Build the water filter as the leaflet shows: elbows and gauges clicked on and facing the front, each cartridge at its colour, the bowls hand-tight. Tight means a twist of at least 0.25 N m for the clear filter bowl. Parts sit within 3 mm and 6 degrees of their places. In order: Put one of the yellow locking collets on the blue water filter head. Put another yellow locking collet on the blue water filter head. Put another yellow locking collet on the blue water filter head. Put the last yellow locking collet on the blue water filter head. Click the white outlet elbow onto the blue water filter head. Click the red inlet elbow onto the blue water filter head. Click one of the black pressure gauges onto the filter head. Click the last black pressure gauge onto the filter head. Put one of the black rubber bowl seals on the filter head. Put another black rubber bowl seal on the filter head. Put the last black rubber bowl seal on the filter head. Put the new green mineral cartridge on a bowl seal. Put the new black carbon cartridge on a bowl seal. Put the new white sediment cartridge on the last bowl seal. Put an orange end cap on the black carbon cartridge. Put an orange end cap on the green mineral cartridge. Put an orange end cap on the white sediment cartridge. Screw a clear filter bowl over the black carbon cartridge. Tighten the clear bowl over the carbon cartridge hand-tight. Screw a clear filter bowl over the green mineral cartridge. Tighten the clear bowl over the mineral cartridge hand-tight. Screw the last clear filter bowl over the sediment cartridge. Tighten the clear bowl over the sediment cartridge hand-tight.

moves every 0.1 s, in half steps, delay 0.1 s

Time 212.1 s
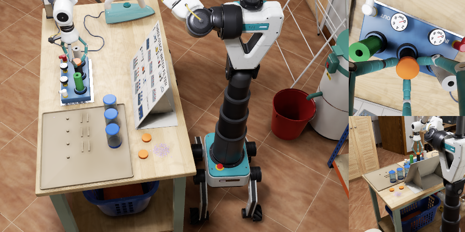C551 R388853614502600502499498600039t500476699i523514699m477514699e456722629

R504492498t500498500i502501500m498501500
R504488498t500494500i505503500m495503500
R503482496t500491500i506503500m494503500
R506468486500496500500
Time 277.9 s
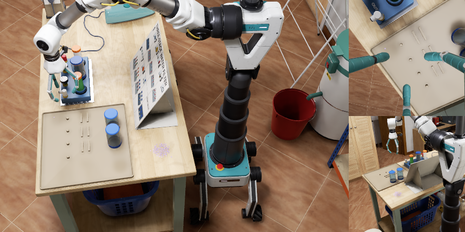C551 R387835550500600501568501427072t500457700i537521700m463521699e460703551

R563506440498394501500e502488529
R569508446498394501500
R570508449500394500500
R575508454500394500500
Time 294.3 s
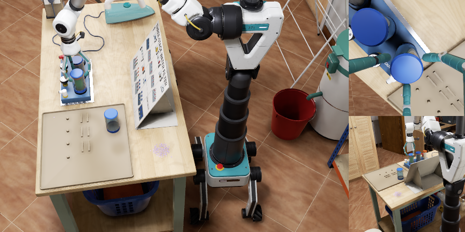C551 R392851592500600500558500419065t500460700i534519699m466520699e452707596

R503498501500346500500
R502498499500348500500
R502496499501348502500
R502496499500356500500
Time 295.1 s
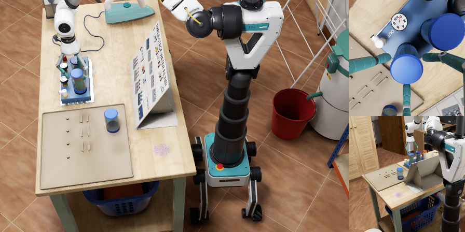C551 R392851592500600499589500545065t500460700i534519699m466520699e454714616

hold
hold
Rt500505500i496498501m504498501
hold
Rt500506499i496498500m504498500
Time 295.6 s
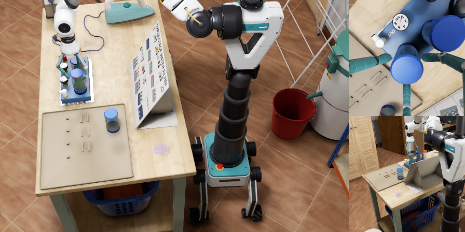C551 R392851592500600499589500546061t500463700i532518700m468518700e454714617

Rt500506500i495497500m505497500
Ri495497500m501499500
Rt500502499i497498499m504498499
Rt500508498i489494497m512493497
Rt500515496i481489494m521488494
R504498498500524500500t500517496i478488494m522487494e491508491
R504498498500570500500i479488494
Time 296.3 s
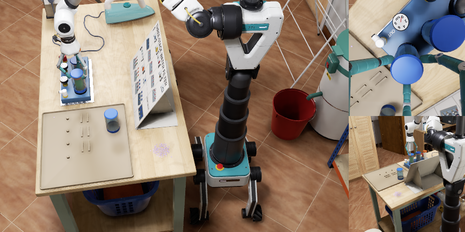C551 R392851592500600499589500546053t500467699i528516699m471517700e454714617

R504496498502614499500m521486494
R504496498502642499500
R504498498502652499500
R504498498501654502500
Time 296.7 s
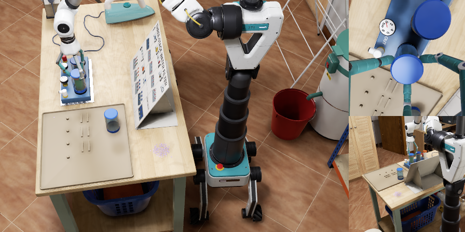C551 R392851592501600500600499499052t500468699i529516699m472518699e453712610

R504498498501654502500
R504498498501656502500
R502498499500656500500i478490494m520486494
R502498499500656500500
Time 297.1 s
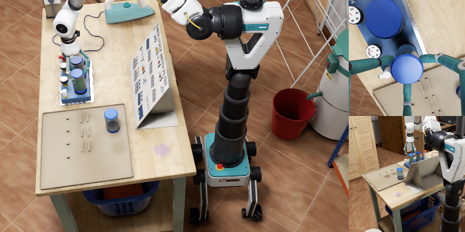C551 R392851592500600500565500424052t500468699i529515699m472517699e452708598

R502498499500654500500e484506427
R502496499500654500500
R502498499500654500500
R502498499500656500500
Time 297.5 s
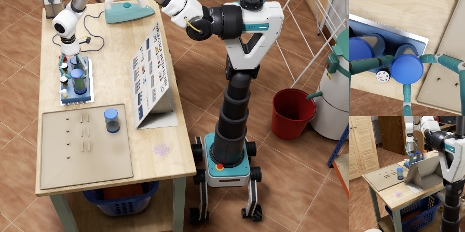C551 R392851592500600500484500401052t500468699i528516699m471517699e451707587

R502498499501656502500
R502498499501656502500m520485494
R502498499500654500500e489528422
R502498499500654500500
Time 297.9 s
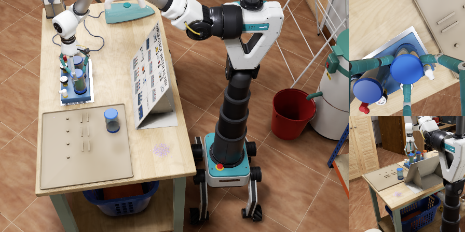C551 R392851592500600500415500448052t500468699i528516699m471517699e451708573

R503498501500654500500
R503498501500656500500
R503498501500630500500
R503496501500584500500
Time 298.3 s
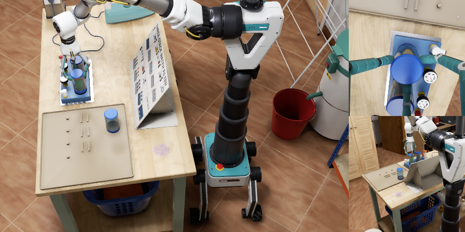C551 R392851592500600500405500530052t500468699i528516699m471517699e450712561

hold
hold
hold
hold
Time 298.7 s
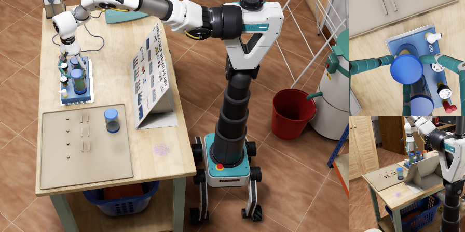C551 R392851592501600500422500562052t500468699i528516699m471517699e450714556

R503498501t500512497i485491496m516489496
Rt500504499i495497499m505496499e492516493
Rt500499500i501500500m499500500
R503496501500494500500t500499500i501501500m499501500e493520486
R503496501500454500500t500498500i501501500m499501500e493510504
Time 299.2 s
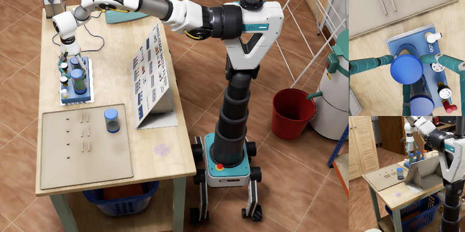C551 R392851592501600500422500562056t500466699i529517699m469517700e450714555

R503496501500408500500t500498500i502501500m499501500
R503496501498372501500t500496500i505502500m497502500
R504498503498354501500
R503498501500350500500
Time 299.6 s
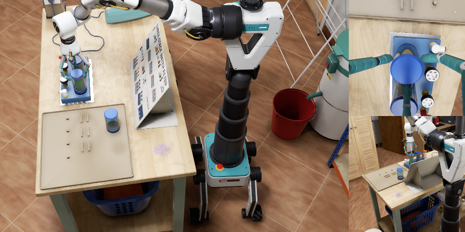C551 R392851592500600500402500519062t500463699i532519699m467519700e450713558

R501498502500348500500
R503498501500348500500
R504498503500346500500
R503498501500346500500
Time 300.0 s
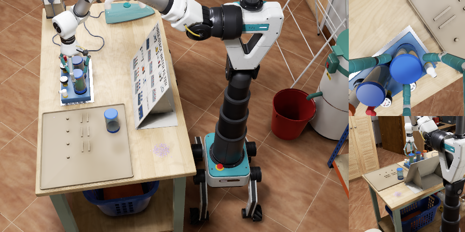C551 R392851592500600500420500439065t500462699i534520699m466520700e450709569

R501496502500346500500
R503496501500348500500
R503496501500348500500t500499501
R503498501500348500500e495514582
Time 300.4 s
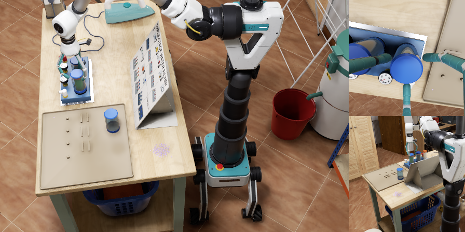C551 R392851592500600500493500400065t500462699i534520699m466520700e451707582

R503498501500348500500
R502498499500348500500
R503498501500348500500
R503498501500348500500
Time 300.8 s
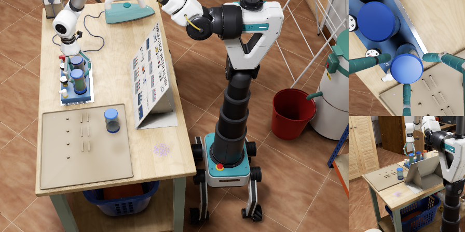C551 R392851592500600500570500429066t500461700i534520699m466520700e452707595

R503498501500348500500
R503498501500348500500
R502496499500356500500
R502496499500394500500
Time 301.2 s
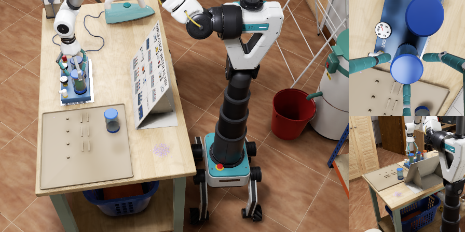C551 R392851592500600500600500506066t500461700i534520699m466520700e453710607

hold
R502498499500476500500
hold
hold
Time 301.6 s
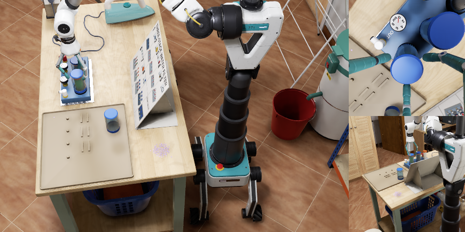C551 R392851592500600500591500540066t500461700i534520699m466520700e453713613

hold
Rt500506500i496498500m505498500
hold
Rt500506500i496497500m505497500
Rt500506500i496497500m505497500
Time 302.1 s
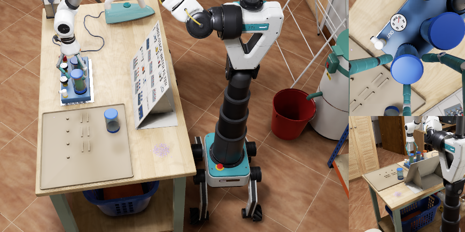C551 R392851592500600500591500541058t500465700i531518699m469518700e453713613

Rt500501500i496497500m500499500
Rt500504499i496498499m504497499
Rt500511497i488493497m513492497
Rt500518495i481489495m521488494
R504496500500526500500t500519495i479488494m523487493
R504496500500572500500i479488494
R504496500500614500500t500517496i478488494
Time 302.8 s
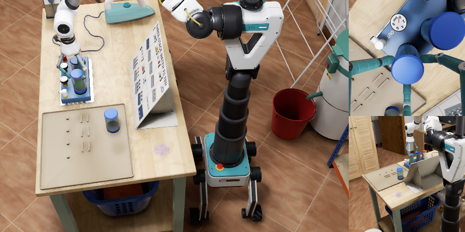C551 R392851592500600500592500539052t500469699i529516699m471517699e453713612

R504496500500640500500m521486494
R504496500500652500500
R504496500500656500500
R504496498500656500500
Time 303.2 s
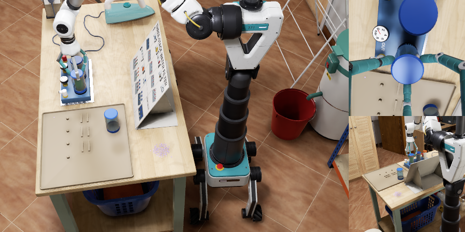C551 R392851592500600499596500472052t500469699i529516699m472517699e453709604

R504496498500656500500
R504496498500656500500
R504496498501656502500
R504496498502654499500i478490494
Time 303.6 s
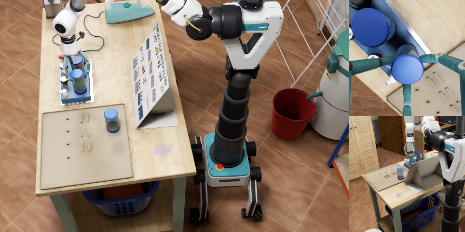C551 R392852592500600499541499409052t500469699i529516699m472517699e452707591

R504496498500654500500
R503498496500654500500
R501496497501656502500
R501496497501656502500
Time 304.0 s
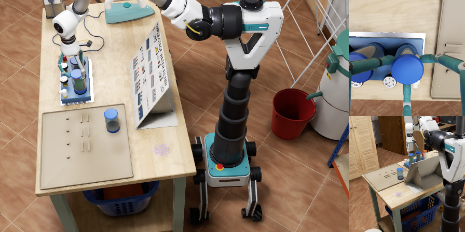C551 R392852592500600500458500409052t500469699i529516699m471517699e451707578

R501496497500656500500e489532422
R502498499500654500500
R500498500500654500500
R500496500500654500500
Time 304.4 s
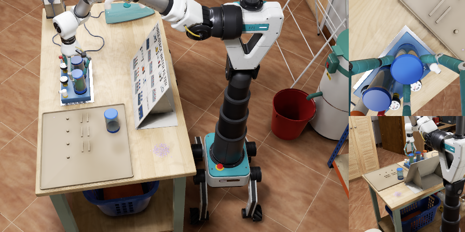C551 R392852592500600500404500473052t500468699i528516699m471517699e450710566

R500496500501656502500
R500496500501630502500
R500496500500584500500
R501496502500540500500
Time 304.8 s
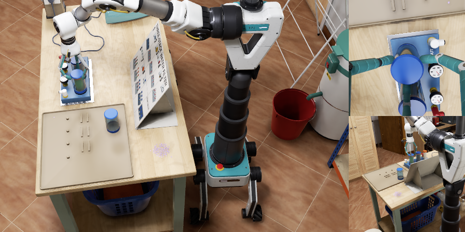C551 R392852592500600500415500553052t500468699i528517699m471517699e450715554

Rm522488494
hold
hold
R501498502t500513497i484492496m517491496
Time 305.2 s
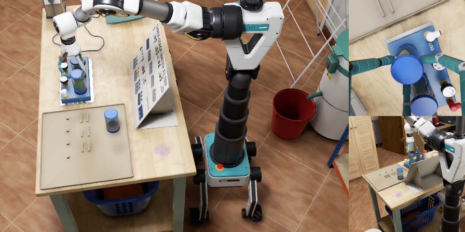C551 R392852592500600500426500568052t500469699i528517699m471517700e449717552

Rt500504499i495497499m506497499
Rt500499500i501500500m499500500
R503496501500492500500t500499500i501501500m499501500
R503496501500452500500t500499500i502501500m499501500
R503496501500408500500t500498500i502502500m499501500
R503496501500372500500t500495500i504502500m497503500
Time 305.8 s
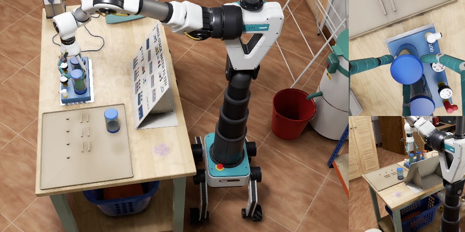C551 R392852592500600500419500558057t500466699i530518699m468518700e450716553

R504498503500356500500t500494500m497502500
R504498503500352500500t500497500m498501500
R503498501500350500500e494484578
R501496502500350500500
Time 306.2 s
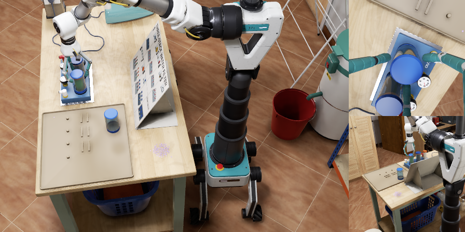C551 R392852592500600501401500484066t500460699i533519699m466520700e450712562

R503496501500348500500
R504498503500350500500
R503498501500350500500
R503498501500350500500
